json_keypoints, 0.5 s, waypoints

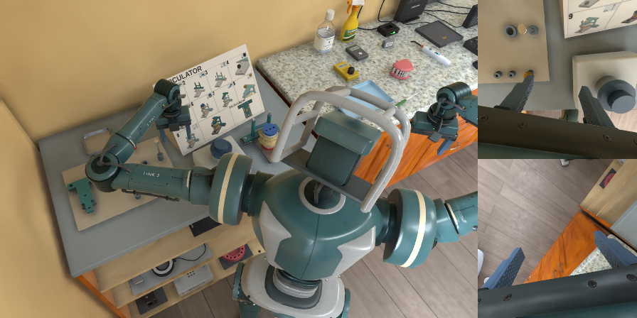R 384 -290 288, 0 0 -100, 0 100 0, 110. L 303 479 195, 0 0 -100, 46 -89 0, 71. Base. Camera -407 80 1119, 58 15 -80, 25 -97 1
{"right": {"points": [383.7, -289.7, 407.7, 383.7, -354.6, 287.7, 383.8, -224.6, 287.8]}, "left": {"points": [303.0, 478.7, 315.0, 324.0, 438.1, 195.1, 282.1, 519.2, 195.0]}, "base": [0.0, 0.0, 0.000]}

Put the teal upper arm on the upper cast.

{"right": {"points": [383.7, -289.6, 407.9, 383.7, -354.6, 287.9, 383.8, -224.6, 287.9]}, "left": {"points": [189.4, 655.7, 312.4, 216.4, 618.7, 192.4, 162.7, 692.5, 192.3]}, "base": [0.1, 0.0, 0.000]}
